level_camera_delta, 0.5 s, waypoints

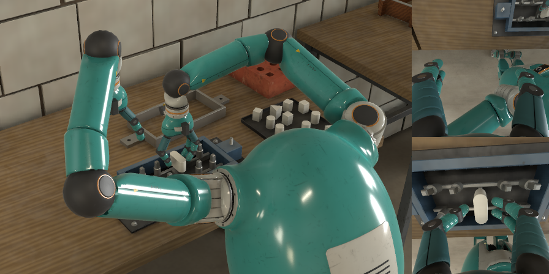R -54 1123 1488, 1 100 0, 80 0 60, 41, tips 0 -30 145, 12 28 146, -12 28 146. L -190 874 1202, 0 100 0, 84 0 54, 126, tips 0 75 145, 12 -74 147, -12 -74 147. Base. Camera 2059, 1 58 82, 100 -2 0

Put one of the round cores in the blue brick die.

R516463514499499501501t500501500i500500500m500500500 L500500500 B500500500
